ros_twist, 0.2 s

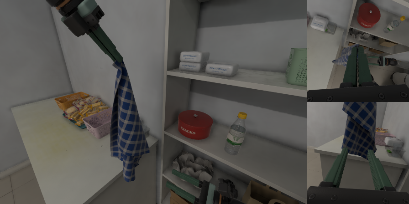R 433 -105 893, 57 82 3, 82 -57 1, 44. L 528 64 1303, 41 -48 -78, -44 -85 29, 2. Head -5 24. Camera 132 -8 1336, 91 -8 -41, -9 -100 0

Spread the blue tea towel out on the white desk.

right_twist: {linear: {x: -0.001, y: 0.000, z: 0.012}, angular: {x: 0.00, y: 0.00, z: 0.00}}
right_gripper: {position: 0.044}
left_twist: {linear: {x: 0.003, y: -0.001, z: 0.007}, angular: {x: -0.20, y: 0.03, z: 0.24}}
left_gripper: {position: 0.005}
head: {pan: 0.00, tilt: 0.00}
